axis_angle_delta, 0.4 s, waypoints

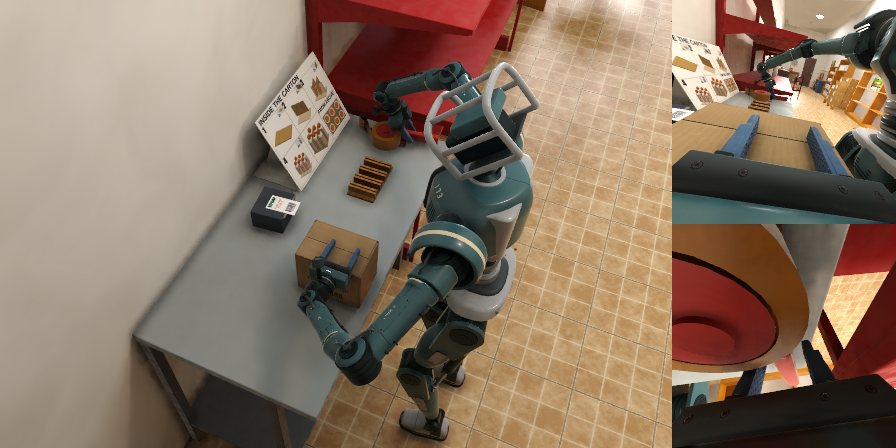R 360 -547 891, -53 -8 -84, 14 -99 1, 48. L 346 132 1039, -4 -100 -2, -100 4 0, 66. Base. Camera -48 1089 2432, 25 -58 -78, -92 -39 -1

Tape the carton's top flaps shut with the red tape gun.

right position: -0.4 -0.1 -0.7; rotation: 0.25 0.96 -0.15 0.1; gripper: 4.4
left position: 0.1 0.1 -0.6; rotation: 0.88 -0.28 0.39 0.6; gripper: 6.6
base: 0.0 0.0 0.0
